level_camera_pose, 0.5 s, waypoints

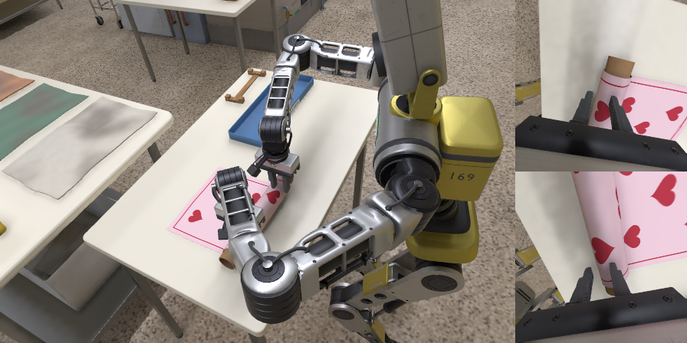R -35 785 705, 0 100 1, -86 0 51, 30. L -132 785 539, 0 100 0, -86 0 50, 30. Base. Camera 1668, -9 71 70, 99 13 0
R491696426500600501414500551030 L467696385500600500414500550030 B500500500

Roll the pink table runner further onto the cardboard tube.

R484697430 L460697389500600500414500550030
